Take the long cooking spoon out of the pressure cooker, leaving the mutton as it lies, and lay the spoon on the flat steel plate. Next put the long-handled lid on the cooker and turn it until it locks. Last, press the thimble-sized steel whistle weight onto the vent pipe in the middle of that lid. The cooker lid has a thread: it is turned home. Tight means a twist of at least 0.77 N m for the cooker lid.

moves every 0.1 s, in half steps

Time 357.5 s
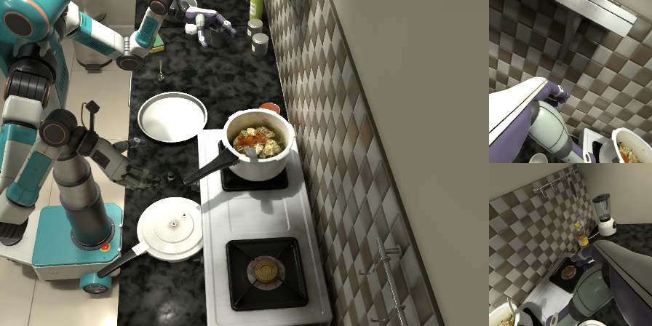C552 R455745441574551543543512411093t515490622i521603619m504605623r487605619l472601598e363783420 L493762584552545427418499442093t515510622i521397619m504395623r487394619l472399598e409813620

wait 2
Ri501500500r500493502l500498501
Ri502500500m501500500r500464501l501481507
Rm502500500r501442485l504457503
Rm502500500r503439464l509440482
Ri501500500r504462462l509452467
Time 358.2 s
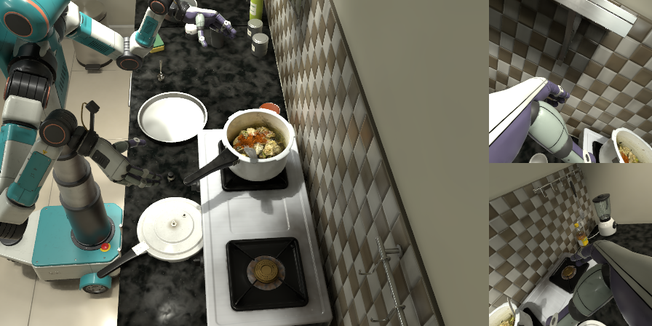C552 R455745441574551543543512411093t515490622i523603619m506605623r488547607l475558602e363783420 L493762584552545427418499442093t515510622i521397619m504395623r487394619l472399598e409813620

Rr503484472
Rl503493484
hold
R500500500498498500500r500499498l501499498
R503504504494494501500r500500498
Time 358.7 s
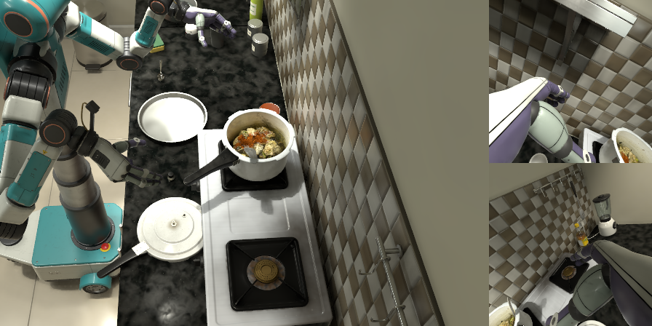C552 R455745441574552543544511411093t515490622i524603619m506605623r491531579l481533572e363783420 L493762584552545427418499442093t515510622i521397619m504395623r487394619l472399598e409813620

R510510509488486502500
R516516511478478504500e489492498 L498498500
R519524515470470505500e481488495
R521530519464464504500e479488496
R523534518460460501500e479488497
